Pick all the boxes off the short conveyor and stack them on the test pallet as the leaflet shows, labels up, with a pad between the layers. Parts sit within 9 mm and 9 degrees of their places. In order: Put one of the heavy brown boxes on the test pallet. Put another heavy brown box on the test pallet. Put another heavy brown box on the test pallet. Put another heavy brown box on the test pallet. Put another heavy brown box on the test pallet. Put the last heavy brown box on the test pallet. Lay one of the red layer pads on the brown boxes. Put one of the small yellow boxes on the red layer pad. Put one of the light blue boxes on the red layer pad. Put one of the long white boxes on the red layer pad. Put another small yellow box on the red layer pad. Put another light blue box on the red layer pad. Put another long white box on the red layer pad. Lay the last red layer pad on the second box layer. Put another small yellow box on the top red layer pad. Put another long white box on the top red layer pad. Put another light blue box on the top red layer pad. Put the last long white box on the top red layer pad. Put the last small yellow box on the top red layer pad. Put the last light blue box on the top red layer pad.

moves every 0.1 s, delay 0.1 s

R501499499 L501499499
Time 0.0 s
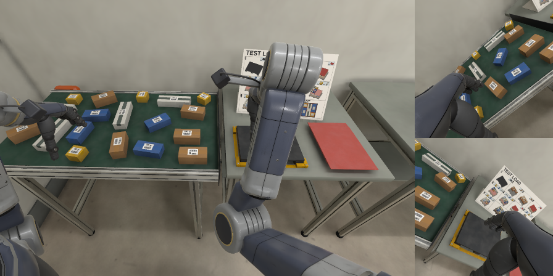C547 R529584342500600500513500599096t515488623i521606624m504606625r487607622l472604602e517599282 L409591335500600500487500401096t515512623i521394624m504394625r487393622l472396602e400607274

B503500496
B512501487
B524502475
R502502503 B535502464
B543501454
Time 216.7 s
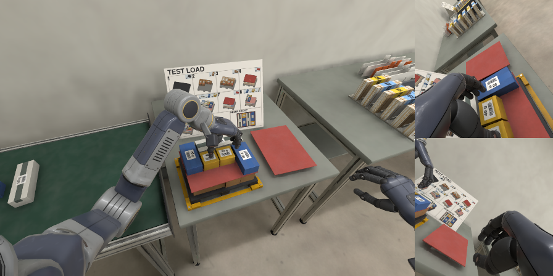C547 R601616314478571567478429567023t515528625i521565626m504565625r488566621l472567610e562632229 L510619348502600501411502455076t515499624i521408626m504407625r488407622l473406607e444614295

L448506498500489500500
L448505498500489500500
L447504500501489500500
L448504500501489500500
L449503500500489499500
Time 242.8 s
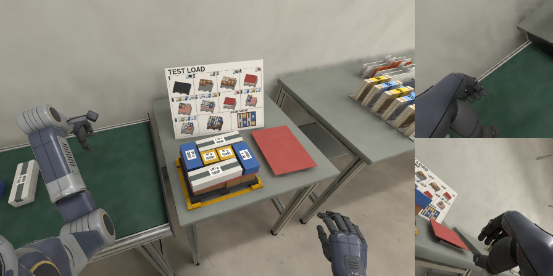C547 R576634294513554583508416553023t515528625i521565626m504565625r488566621l472567610e498609237 L388628369500600503530502405058t515490625i521417626m504417625r488417622l473415609e427616287

R492507492502505500500 L459504521
R493507494502504500500 L464504519500499501500
R494505495502503500500 L470504515499499501500
R495504495502502500500 L476503512
R498502496501502500500 L483502509500500500500
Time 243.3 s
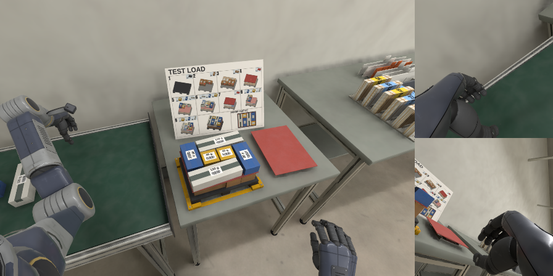C547 R572637291520551584511414549023t515528625i521565626m504565625r488566621l472567610e494604239 L367631379500600500531500405058t515490625i521417626m504417625r488417622l473415609e416603295

R499501497e497497495 L490501505
L495500502
hold
hold
hold
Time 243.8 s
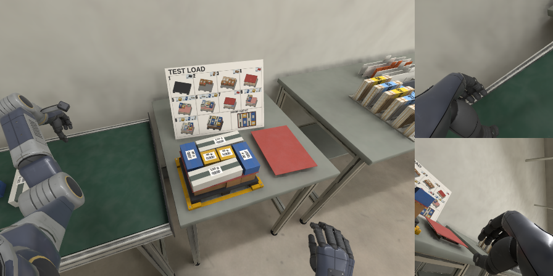C547 R572638290521550584512414549023t515528625i521565626m504565625r488566621l472567610e494603238 L363632381501600500531500405058t515490625i521417626m504417625r488417622l473415609e414600296

hold
hold
L502499499
L503498499
hold
hold
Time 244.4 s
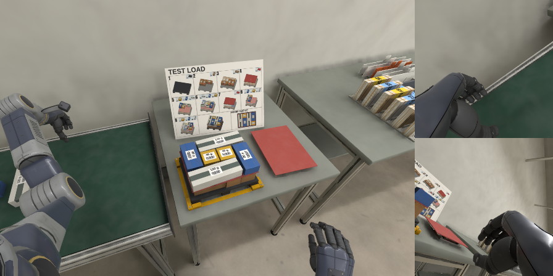C547 R572638290521551584512414549023t515528625i521565626m504565625r488566621l472567610e494603238 L363632381500600500531500405058t515490625i521417626m504417625r488417622l473415609e415600296

hold
B500498502
B502490511
B504478525
B506466540
